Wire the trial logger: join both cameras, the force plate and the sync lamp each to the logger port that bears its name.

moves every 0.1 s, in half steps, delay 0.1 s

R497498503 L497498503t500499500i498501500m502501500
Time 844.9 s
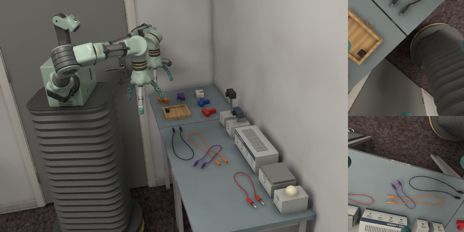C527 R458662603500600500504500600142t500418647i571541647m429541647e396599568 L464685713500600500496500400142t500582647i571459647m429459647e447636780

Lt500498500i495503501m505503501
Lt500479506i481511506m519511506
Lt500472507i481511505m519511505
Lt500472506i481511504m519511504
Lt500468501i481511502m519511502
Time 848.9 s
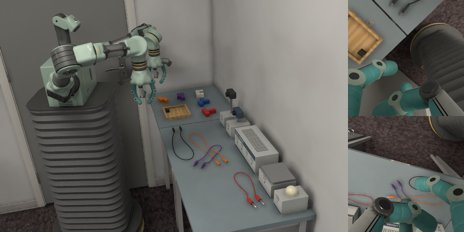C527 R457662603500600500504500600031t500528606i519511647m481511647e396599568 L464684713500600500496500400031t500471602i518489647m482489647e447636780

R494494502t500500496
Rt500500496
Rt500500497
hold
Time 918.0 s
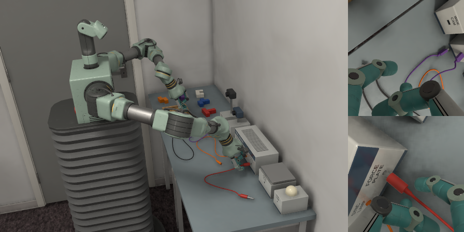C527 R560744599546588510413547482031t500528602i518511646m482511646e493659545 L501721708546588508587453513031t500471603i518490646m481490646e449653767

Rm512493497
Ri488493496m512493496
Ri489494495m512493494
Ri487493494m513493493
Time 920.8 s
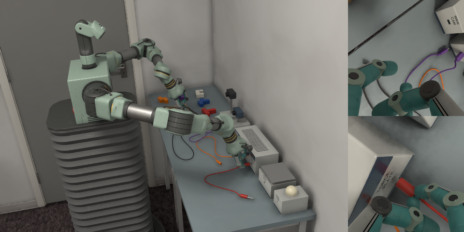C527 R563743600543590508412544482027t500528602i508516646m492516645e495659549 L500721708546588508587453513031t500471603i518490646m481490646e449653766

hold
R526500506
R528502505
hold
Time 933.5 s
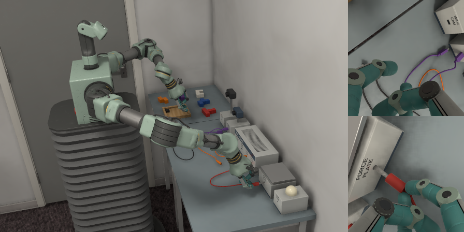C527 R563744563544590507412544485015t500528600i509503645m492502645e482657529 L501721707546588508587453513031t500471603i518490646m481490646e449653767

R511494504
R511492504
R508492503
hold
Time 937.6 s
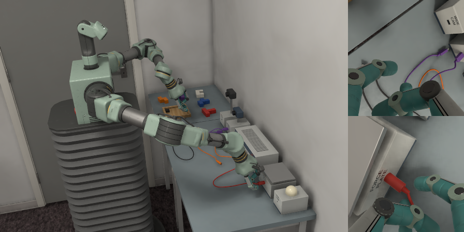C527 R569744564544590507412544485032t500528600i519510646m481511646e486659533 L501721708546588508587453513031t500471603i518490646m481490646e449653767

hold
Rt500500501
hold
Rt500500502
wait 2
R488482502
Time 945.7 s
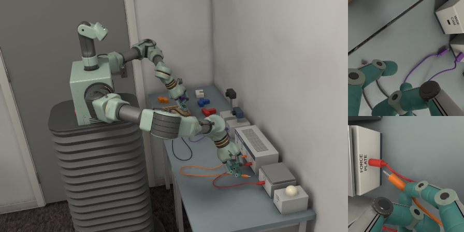C527 R554733562542590490412544520012t500528602i506503645m493503646e478651525 L501721707546588508587453513031t500471603i518490646m481490646e449653767

R540524371500452500500e475522474
R541530378500456500500
R545532399499462498500
R546534424499470498500
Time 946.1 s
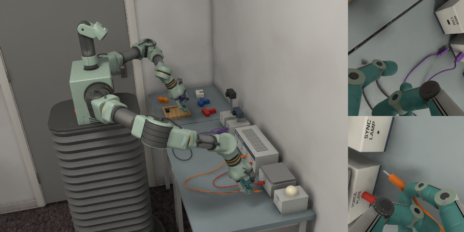C527 R562738540542591502409542496012t500528602i506503645m493503646e475655522 L501721707546588508587453513031t500471603i518490646m481490646e449653767

R540528458499480498500
R530520483
R517508499
hold
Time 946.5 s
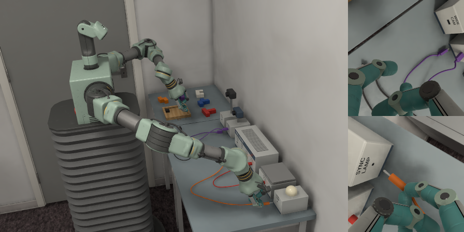C527 R568743532542591507411542486012t500528602i506503645m493503646e479660526 L501721707546588508587453513031t500471603i518490646m481490646e449653767

R500496503
hold
hold
hold
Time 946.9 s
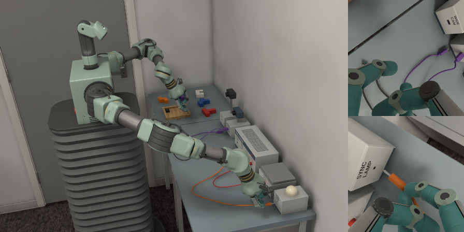C527 R569744532542590507411543485012t500528603i506503645m493503646e480661527 L501721707546588508587453513031t500471603i518490646m481490646e449653767

hold
hold
R495494504
R495494507
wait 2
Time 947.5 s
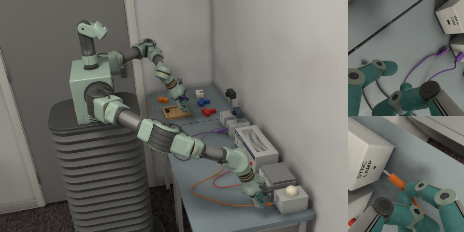C527 R569744532542591506411543485012t500528602i506503645m493503646e480661527 L501721707546588508587453513031t500471603i518490646m481490646e449653767

hold
hold
hold
R501494502500494503500
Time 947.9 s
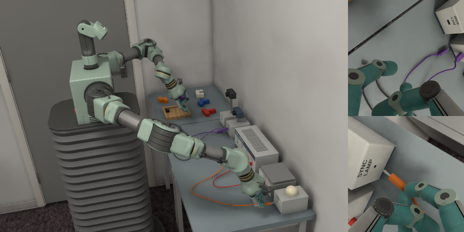C527 R569744533542591506411543485012t500528603i506503645m493503646e480661527 L501721707546588508587453513031t500471603i518490646m481490646e449653767

R506492500501490504500
R510492502501486507500
R510492502501486507500
R510492505500490506500
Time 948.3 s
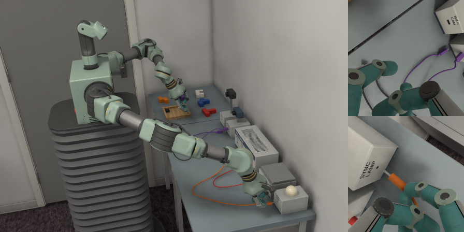C527 R571743533538592510410539479012t500528602i506503645m493503646e482662530 L501721707546588508587453513031t500471603i518490646m481490646e449653767

R508494503
R507496505
R507496505
R508494506
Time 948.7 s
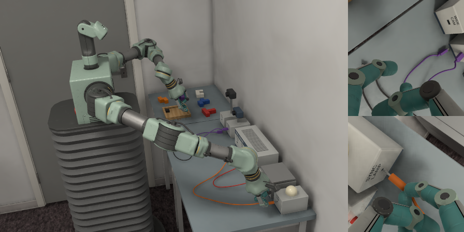C527 R573743533537592510410538477012t500528602i506503645m493503646e484663532 L501721707546588508587453513031t500471603i518490646m481490646e449653767

R511492507
R512490505
R515488505
hold
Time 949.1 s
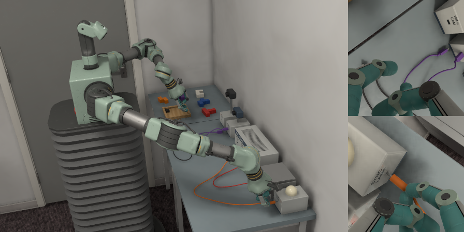C527 R575742533536593510410538477015t500528602i506506646m493506646e487664536 L501721707546588508587453513031t500471603i518490646m481490646e449653767

hold
hold
hold
R505492506
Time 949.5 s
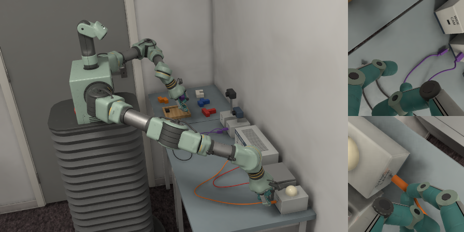C527 R576742534536593510410538477015t500528602i506507646m493506646e488665537 L501721707546588508587453513031t500471603i518490646m481490646e449653767

R511490507
R518490509
R521492509500500497500
R521494509502500493500
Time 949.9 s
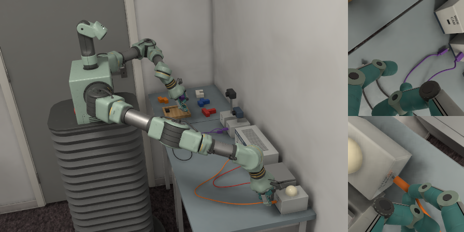C527 R577741534536593510410537477020t500528603i506510647m492511647e490666541 L501721707546588508587453513031t500471603i518490646m481490646e449653767

R519496510502500487500t500500498m510491494
R516496510m510489494
Ri491490494m511486493
Ri490491494m511489494
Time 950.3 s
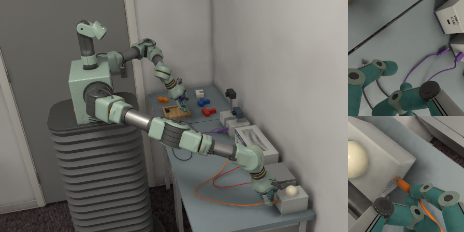C527 R579741534540591511412541478022t500528601i506510647m491513648e490667541 L501721707546588508587453513031t500471603i518490646m481490646e449653767

Rt500500501
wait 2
R497500505498498501500
R487504503500498506500
R480506501500500506500
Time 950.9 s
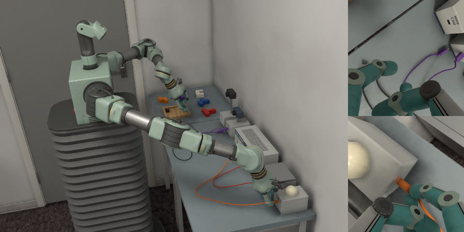C527 R579742534539592511411540477020t500528602i506510647m492512648e490667541 L501721707546588508587453513031t500471603i518490646m481490646e449653767

R477504501500500503500
R480502501
hold
Rm509499496
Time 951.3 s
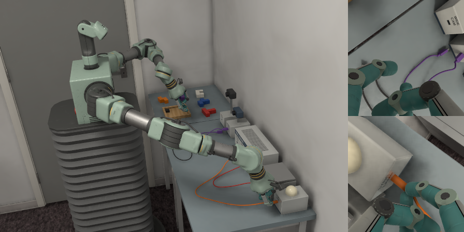C527 R577743534537592510411538477014t500528602i507504646m493504647e488665538 L501721708546588508587453513031t500471603i518490646m481490646e449653767

Rm509502496
Rt500500501
hold
Ri508505500m492504500
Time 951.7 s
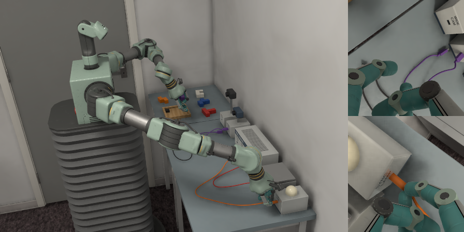C527 R576743534537592511411539477013t500528602i506503646m493503646e487665537 L501721708546588508587453513031t500471603i518490646m481490646e449653767

hold
Rt500500498i508504499m492504499
Ri509505500m491505500
Ri506504501m494504501
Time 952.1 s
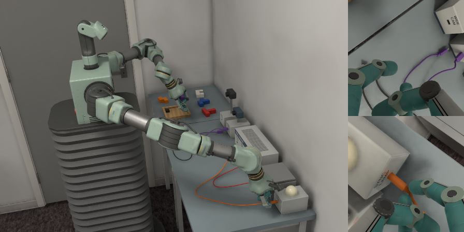C527 R576743534537592511411538477023t500528601i513507645m486507645e487665537 L501721707546588508587453513031t500471603i518490646m481490646e449653767

Ri504503502
Rm499502501
Rt500500501
hold
Rt500500502
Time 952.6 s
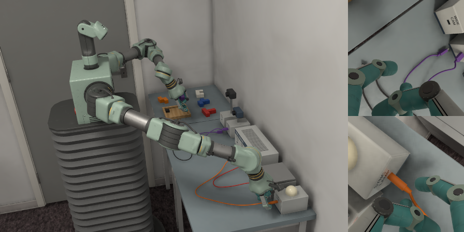C527 R576743534537592511411538477032t500529601i519511647m482511646e487665537 L501721707546588508587453513031t500471603i518490646m481490646e449653767

hold
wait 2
R488478502 L512504495499504498500
R477460501 L528512487499510498500
R457442502500500497500 L550524476499518498500
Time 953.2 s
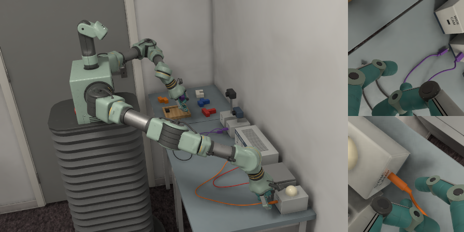C527 R576743534537592511411538477032t500529603i519511647m482511646e487665536 L502721707546588507587453513031t500471603i518490646m481490646e449653767

R434436506 L569530467500524500500
R414438513500500494500 L583536461500528500500
R395444521502500493500 L594540456499532498500
R377450529502500493500 L599546453499534498500
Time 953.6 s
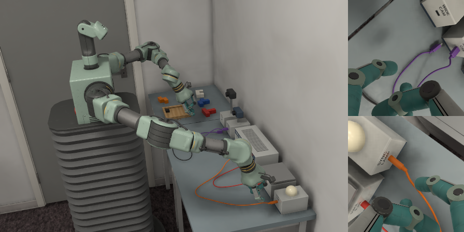C527 R565732535539591510411540477032t500529603i518511647m482511646e472653519 L515727701547588500588453500031t500471603i518490646m481490646e456659760

R367452535503500492500 L597554454499534498500
R365454536502500490500 L588560459499532498500
R387460531 L565558471499522498500
R414470523502498496500 L538546483499514498500
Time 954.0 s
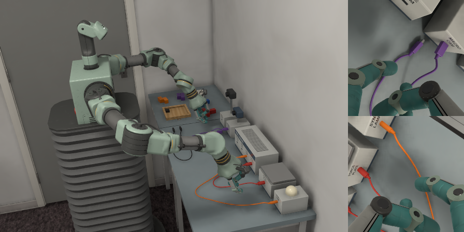C527 R543724540544589511414546478031t500528603i518511647m482511646e452652506 L531737693546589491587453483031t500471603i518490646m481490646e463666751

R452482515502498499500 L518528493
hold
R493494504500500500500
hold
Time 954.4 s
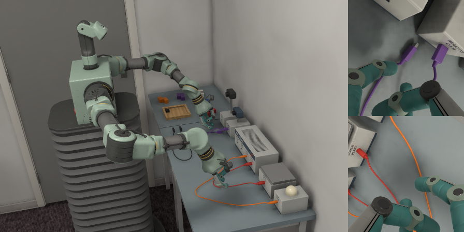C527 R535721542546588512415547478032t500529603i518511647m482511646e447653504 L535742691545588489586453479031t500471603i518490646m481490646e464669749

R496496501
hold
hold
hold
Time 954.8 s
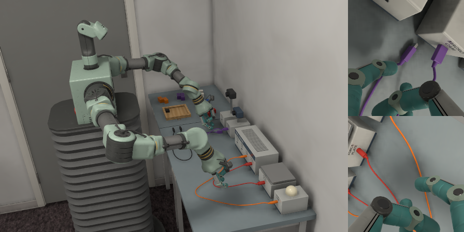C527 R535721542546588512415547478031t500528603i518511647m482511646e446653504 L535742691546588489586453479031t500471603i518490646m481490646e464669749

L495496504
hold
hold
hold
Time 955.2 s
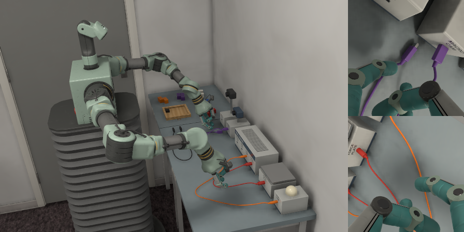C527 R535721542545588512415547478032t500529603i518511647m482511646e446653504 L535742691546588489586453480031t500471603i518490646m481490646e464669749

hold
Li493504500m507504500
hold
hold
hold
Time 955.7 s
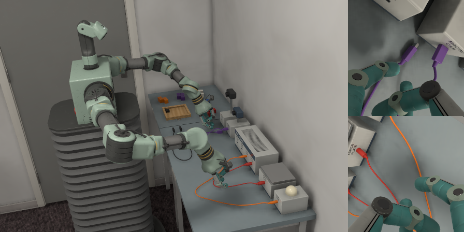C527 R535721542545588512415547478032t500529603i518511647m482511646e446653504 L535742691546588489586453480023t500471603i513493647m487493647e464669749

L498498501
hold
hold
hold
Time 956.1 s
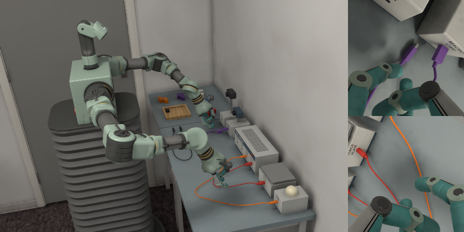C527 R535721542545588512415547478031t500528603i518511647m482511646e446653504 L535742691546588489586453480021t500471603i512494646m488494646e464669749

Lt500501498
hold
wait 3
Lt500500501
L501504502
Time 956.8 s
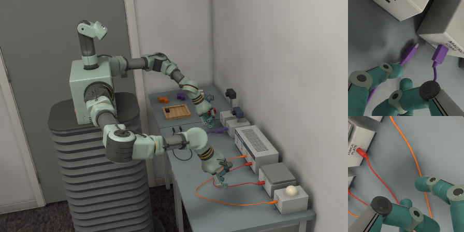C527 R535721542545588512415547478031t500528603i518511647m482511646e446653504 L535742691546588489586453480020t500472601i512494646m488494646e464669749

L507516499t500499501e510508484
L514530498
L519542494t500500498
L516544497500502500500
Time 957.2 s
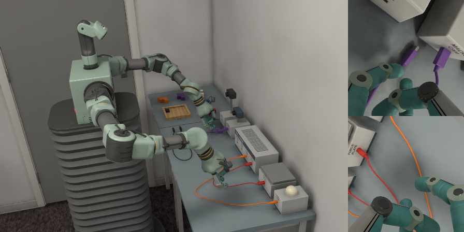C527 R535721542546588512415547478032t500529603i518511647m482511646e447652504 L537747691546588489586453479020t500471602i511494646m488494646e465671747

L509534498
L502520499
L498508501t500500501
hold
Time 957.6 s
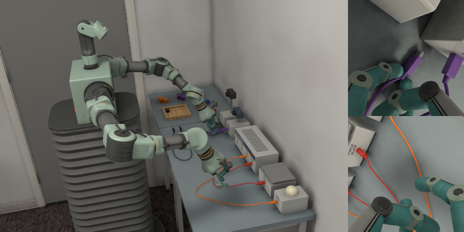C527 R535721542545588512415547478031t500528603i518511647m482511646e447652504 L539752690545588488586453479020t500472600i511494646m488494646e466675745

Lt500500502i501499501m500499501
Li501498501
Li502497501m499498501
Li492503497m509504497
Lt500500498i484507491m515508491
